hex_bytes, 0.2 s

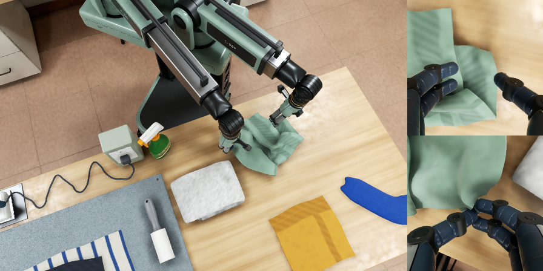R 73 1073 355, 5 100 7, -62 9 -78, 0, tips 0 -6 142, 12 9 145, -12 3 143. L 269 1064 449, -10 99 2, 86 8 50, 43, tips 0 32 145, 12 -28 146, -12 -29 147. Camera 2008, -2 94 34, 100 2 0

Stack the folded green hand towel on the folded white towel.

8087F87A081E8077FFFF980080E8058008008008007F27FA7EC832774800800800A918007F280280080080080080D7FF
